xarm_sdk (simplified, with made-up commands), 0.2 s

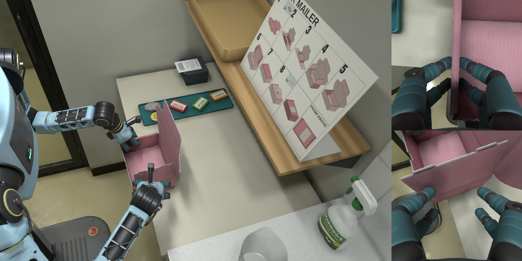R 426 -89 915, 18 59 -79, 95 -31 -2, 59, tips 19 -37 131, 19 37 131, -19 38 131, -19 -37 131. L 406 157 850, 38 2 -93, 7 -100 0, 3, tips 19 8 130, 19 -11 131, -19 -12 130, -19 7 131. Base. Camera 341 -637 1906, 24 58 -78, 95 -31 6
right.set_servo_cartesian([425.8, -88.6, 915.4, -178.9, -37.7, 71.3])
right.set_gripper_position(446)
right.move_thumb(19.1, -37.5, 130.9)
right.move_index(18.6, 37.3, 131.2)
right.move_middle(-18.6, 37.6, 131.2)
right.move_ring(-18.6, -37.4, 131.2)
left.set_servo_cartesian([406.1, 157.1, 850.5, 179.8, -22.2, 4.0])
left.set_gripper_position(20)
left.move_thumb(18.5, 7.6, 129.8)
left.move_index(18.6, -11.2, 130.8)
left.move_middle(-18.6, -12.4, 130.1)
left.move_ring(-18.6, 6.7, 130.5)
base.move(0.0, 0.0, 0.0)

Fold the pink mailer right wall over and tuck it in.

right.set_servo_cartesian([422.9, -72.3, 903.3, -159.3, -42.5, 60.3])
right.set_gripper_position(448)
right.move_thumb(18.4, -37.7, 130.9)
right.move_index(18.6, 37.5, 131.2)
right.move_middle(-18.6, 37.8, 131.3)
right.move_ring(-18.6, -37.6, 131.2)
left.set_servo_cartesian([406.0, 157.2, 846.2, 179.8, -22.0, 3.9])
left.set_gripper_position(0)
left.move_thumb(18.3, -13.9, 117.3)
left.move_index(18.6, 25.6, 104.5)
left.move_middle(-18.6, 17.0, 112.2)
left.move_ring(-18.6, -20.3, 113.5)
